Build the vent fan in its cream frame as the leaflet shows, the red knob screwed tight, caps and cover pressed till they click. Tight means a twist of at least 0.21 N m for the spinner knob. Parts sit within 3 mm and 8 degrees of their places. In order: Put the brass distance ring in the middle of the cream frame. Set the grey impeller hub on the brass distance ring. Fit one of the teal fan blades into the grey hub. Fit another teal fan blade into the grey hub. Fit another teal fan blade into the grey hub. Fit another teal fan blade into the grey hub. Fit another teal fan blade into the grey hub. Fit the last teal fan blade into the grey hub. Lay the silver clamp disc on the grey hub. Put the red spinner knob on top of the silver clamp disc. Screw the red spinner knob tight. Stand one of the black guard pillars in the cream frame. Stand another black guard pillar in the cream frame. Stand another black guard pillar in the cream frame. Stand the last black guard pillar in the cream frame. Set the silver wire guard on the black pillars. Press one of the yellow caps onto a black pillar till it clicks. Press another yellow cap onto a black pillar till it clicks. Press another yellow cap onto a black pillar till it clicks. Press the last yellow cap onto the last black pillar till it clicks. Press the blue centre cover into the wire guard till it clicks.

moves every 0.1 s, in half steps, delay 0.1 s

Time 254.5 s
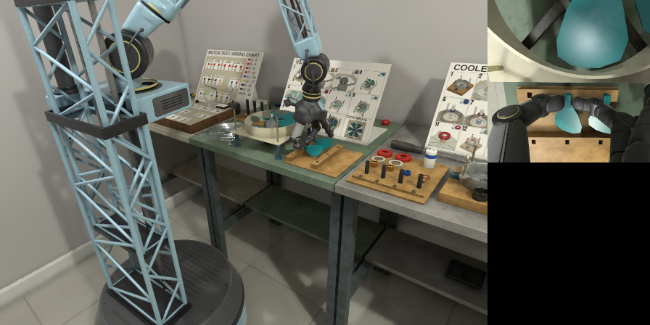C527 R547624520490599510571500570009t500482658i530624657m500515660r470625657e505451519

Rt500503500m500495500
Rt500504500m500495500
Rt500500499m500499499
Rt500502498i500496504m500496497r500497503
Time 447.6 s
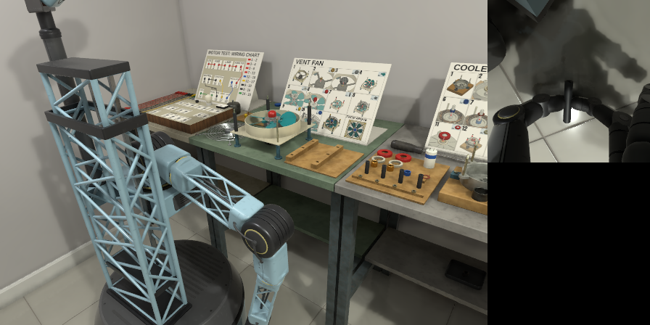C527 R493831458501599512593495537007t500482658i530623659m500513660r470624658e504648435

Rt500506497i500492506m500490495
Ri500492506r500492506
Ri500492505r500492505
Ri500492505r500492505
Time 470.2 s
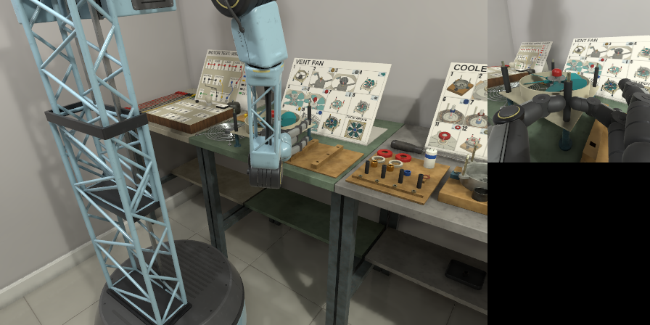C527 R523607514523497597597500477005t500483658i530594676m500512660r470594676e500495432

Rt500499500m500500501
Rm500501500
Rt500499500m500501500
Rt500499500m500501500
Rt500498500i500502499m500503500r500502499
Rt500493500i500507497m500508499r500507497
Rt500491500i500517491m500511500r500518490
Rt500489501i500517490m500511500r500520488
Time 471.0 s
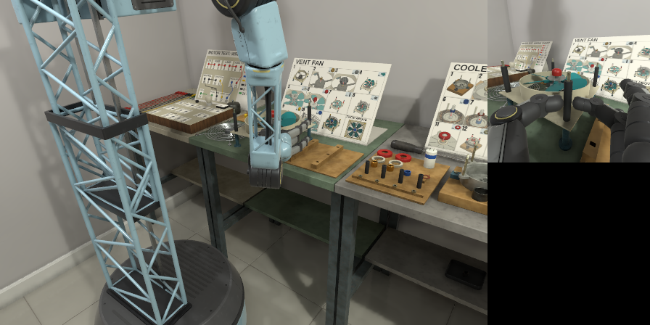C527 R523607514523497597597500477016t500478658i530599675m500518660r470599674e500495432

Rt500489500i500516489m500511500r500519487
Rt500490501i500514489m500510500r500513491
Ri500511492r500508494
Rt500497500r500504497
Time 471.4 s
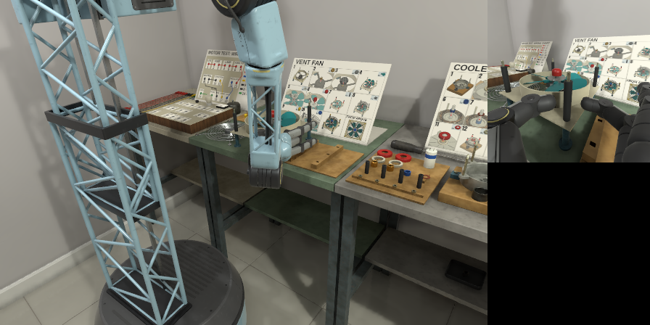C527 R523607514523497597597500477041t500466658i530619661m500531660r470622659e500495432

Ri500503497r500501499
Ri500501499r500503497
Rr500502498
R499488493r500503498
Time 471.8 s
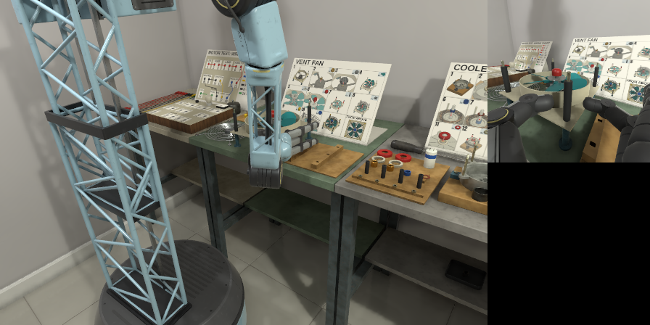C527 R523607514523497597597500477045t500464658i530624657m500533660r470623659e500495432

R497474485498500499500r500503497
R495456484490500501500r500502498
R494446490478498506500e512392482
R496440495468498507500
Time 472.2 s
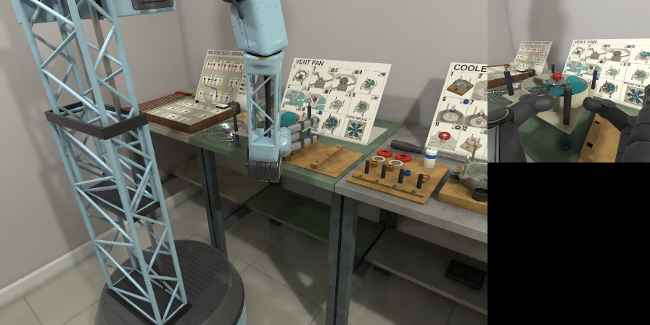C527 R522601512523502597597499477046t500464658i530625657m500533660r470625657e501488430

R495444502464498507500
R494450506460500510500
R494454510457500511500
R494458515456498510500
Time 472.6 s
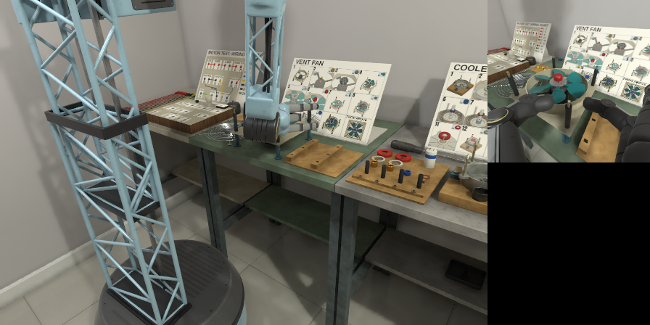C527 R521591512523528593597500476046t500464658i530625657m500533660r470625656e505461429

R494460519453498510500
R494462522450498511500
R494466524453502510500e518376574
R493472526457504511500e513396571
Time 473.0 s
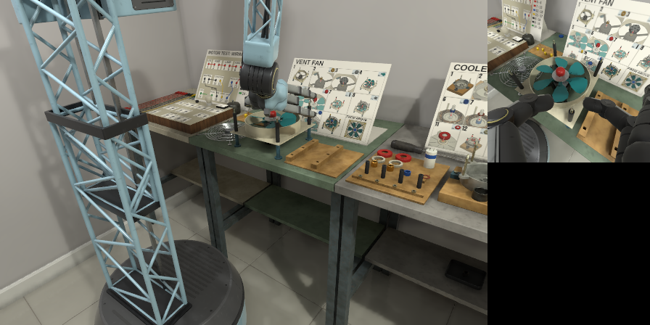C527 R520584515519558579597500476046t500464658i530625657m500533660r470625656e509433439

R490476526459506512500e510408572
R491478525462508511500e512418578
R488482525467510509500e518434586
R489488524472512509500e523446598
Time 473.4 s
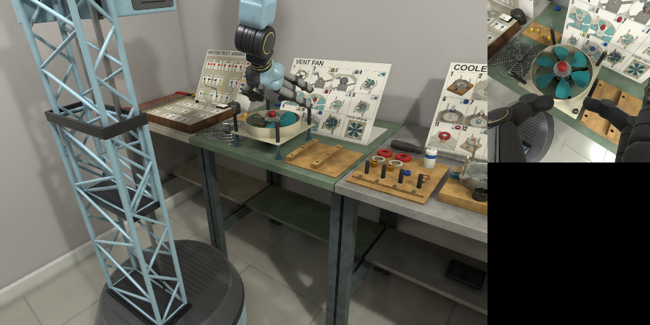C527 R518580520518578559596500471046t500464658i530625657m500533660r470625656e511414454

R490490522474514510500e526450613
R492490523475514509500e524452628
R491490525475514509500e521456638
R488492525476518510500e515460641
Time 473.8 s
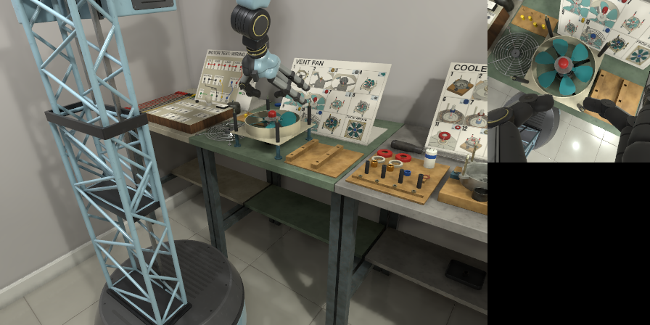C527 R516578524517589543592501461046t500464658i530625657m500533660r470625656e516403475

R489492528476520510500e509464643
R489494528475520511500
R489494528475520511500
R488494530480522512500
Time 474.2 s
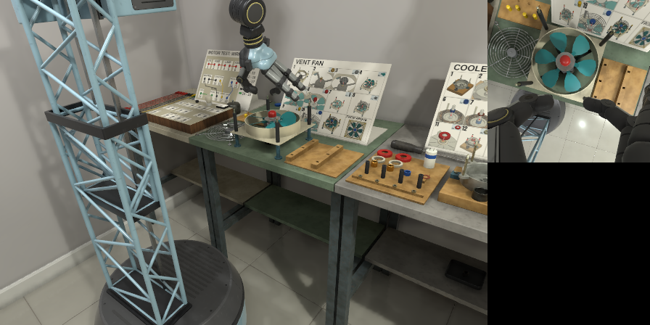C527 R514576529515595528587501450046t500464658i530625657m500533660r470625656e518396502

R485496531482524511500
R485498531482524511500
R487498532482524511500e476488613
R484498537485528510500e470490619
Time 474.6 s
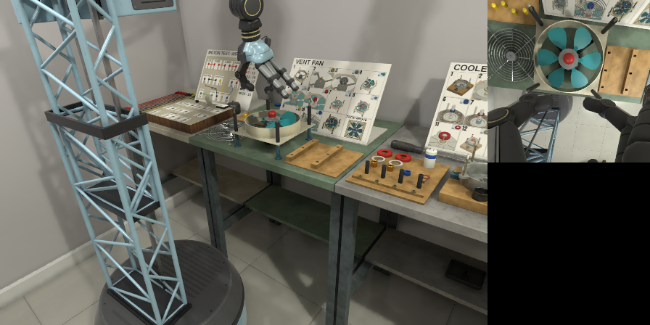C527 R510575535510599512576501435046t500464658i530625657m500533660r470625656e515392525

R478500543487534511500e468494619
R474500547489538512500e465498611
R471502552489544512500e464500597
R464506560492550509500e464504592
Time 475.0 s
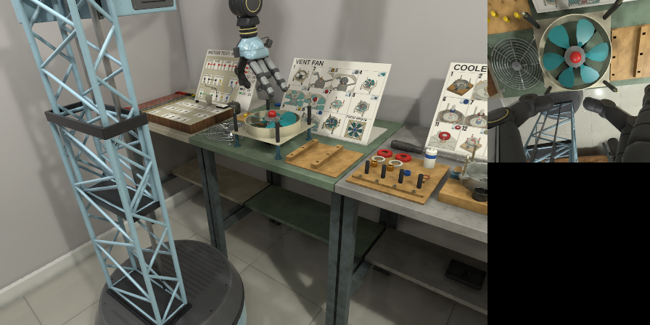C527 R505575544503600503557501418046t500464658i530625657m500533660r470625656e509391546

R457508568495556504500e463508591
R452510574499558502500e460512592
R450514577500558500500e456514595
R450518577500558500500e451520596
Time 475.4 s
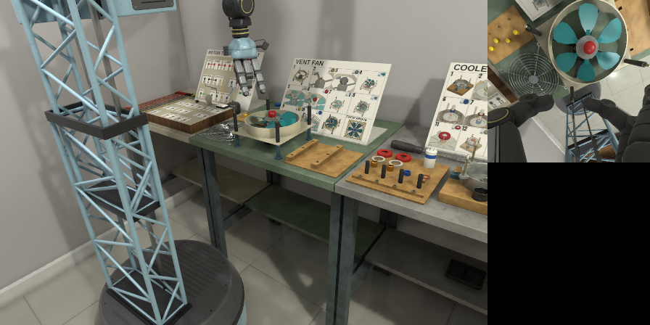C527 R496577558500600500520500402046t500464658i530625657m500533660r470625656e502392565

R452524578500558500500e448526597
R449532579500556500500e446534596
R446550580500552500500e445552602
R446570580500548500500e444574608
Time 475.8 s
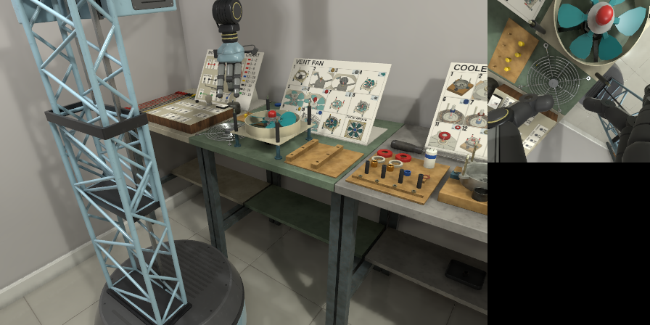C527 R486583575500600500480500402046t500464658i530625657m500533660r470625656e492397585

R457590568500532500500e449596607
R470600550500516500500e451608599
R482602529500506500500e459610582
R488594516e459606569
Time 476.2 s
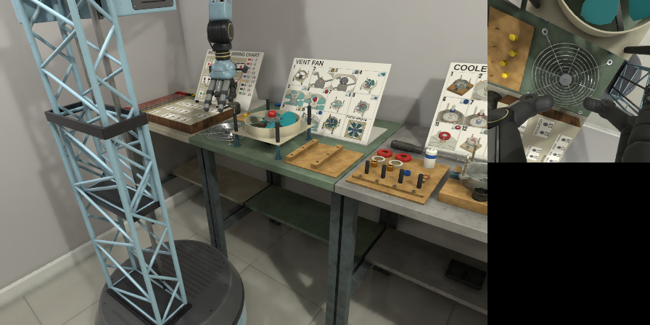C527 R478602587499600500460499408046t500464658i530625657m500533660r470625656e481416606

R493584508501500498500e458596559
R497574505e458586550
R499562502e461572540
R501550498e470560529
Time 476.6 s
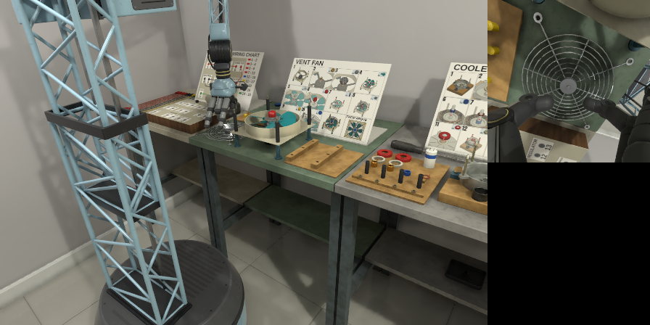C527 R476619589500600500460500408046t500464658i530625657m500533660r470625656e474436618

R501530498e481536517
Re488514509
hold
hold
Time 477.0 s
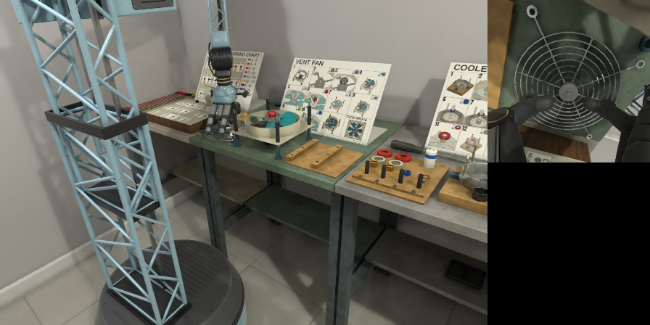C527 R477624589500600500460500408046t500464658i530625657m500533660r470625656e470444622

R501512498e485516510
R504524497e477528517
R501528498
R501520498
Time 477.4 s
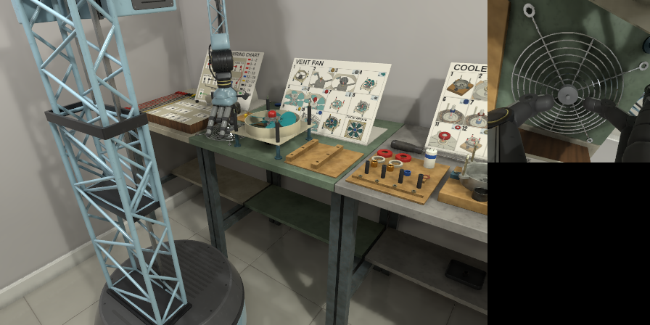C527 R477627589500600500460500408046t500464658i530625657m500533660r470625656e468447623

R503510499
R501504498
hold
hold
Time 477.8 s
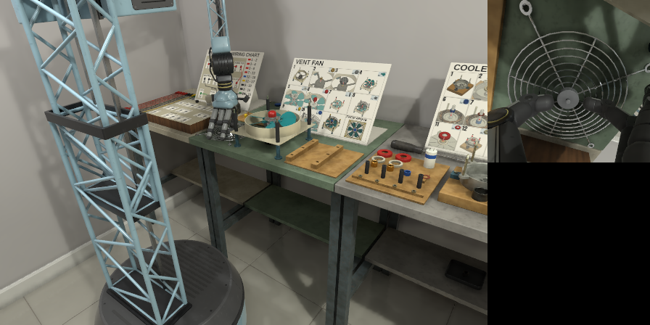C527 R477629589500600500460500408046t500464658i530625657m500533660r470625656e467450624

Rm500498500
Rt500504500m500495500
Rt500507500m500495500
Rt500510500m500495500
Rt500505500m500495500
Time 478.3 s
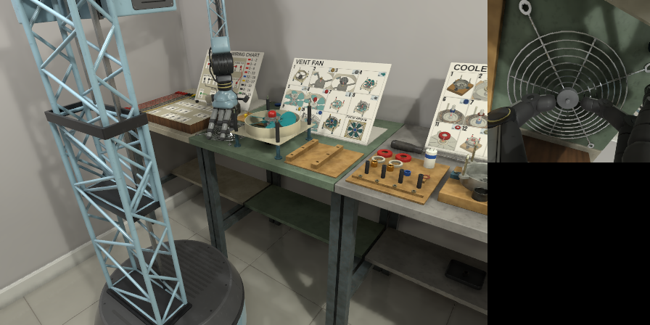C527 R477629589500600500460500408037t500468658i530625657m500529660r470625656e467450624

Rt500503500m500495500
Rt500499499i500499501m500497499r500499501
Rt500505497i500495504m500490496r500495505
Rt500511494i500493506m500482490r500493506
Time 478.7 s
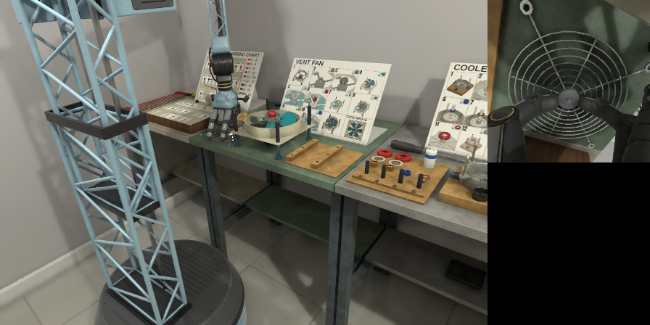C527 R477629589500600500460500408029t500472658i530624657m500525660r470625657e467450624

Rt500514493i500492506m500478488r500493506
Rt500513494i500492506m500480490r500492506
Ri500492506r500492506
R500500500t500511495i500492505m500482491r500492506
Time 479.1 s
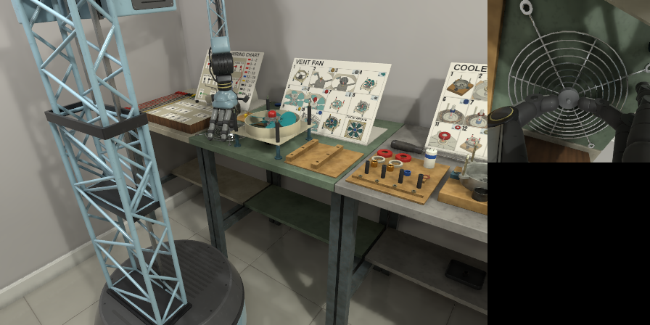C527 R477629589500600500460500408028t500472658i530615665m500524660r470615665e467450624

Ri500492505m500483492r500492505
Rt500510496i500492505m500485493r500492505
Rt500509496i500508495r500508494
Ri500514490r500514490
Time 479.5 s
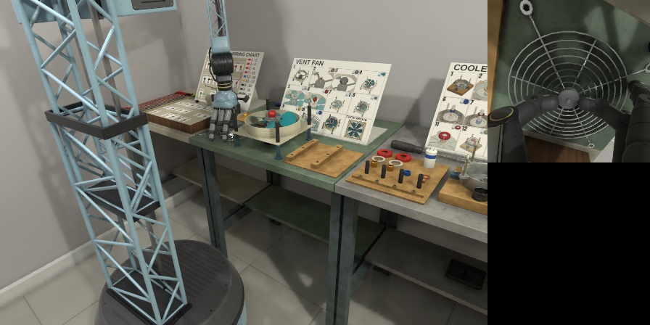C527 R477629589500600500460500408028t500472658i530607670m500524660r470607670e467450624

Ri500514490r500514490
Ri500513489r500511491
hold
Rr500505495
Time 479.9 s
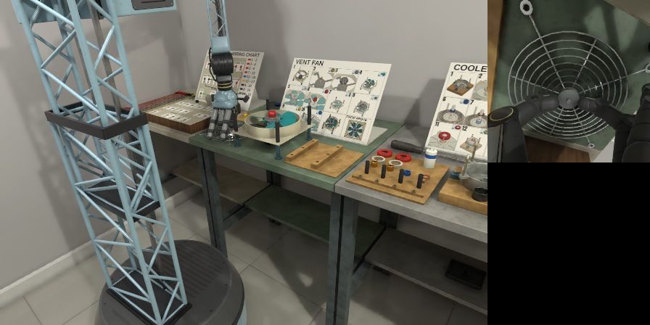C527 R477629589500600500460500408028t500472658i530624658m500524660r470623659e467450624

Ri500501499r500504496
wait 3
R500482500
R499460502
R494428503
